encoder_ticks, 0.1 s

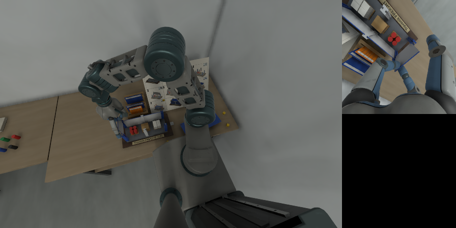R joints 16 -84 22 102 -2 53 -19, 364 329 183, 0 5 -100, 2 100 5, 0, tips 0 -8 156, 97 0 156, 0 8 157, -97 0 156. Torso joints 584. Base. Head -17 62. Camera 2 144 786, 45 -14 -88, -29 -96 0
2225,1098,2295,3214,2030,2652,1828,0,0,-8,156,97,0,156,0,8,157,-97,0,156,584,0,0,2048,1855,2753

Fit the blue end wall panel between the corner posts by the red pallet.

2223,1092,2304,3222,2041,2635,1827,0,0,11,145,97,0,155,0,-24,133,-97,0,156,583,0,0,2048,1856,2753
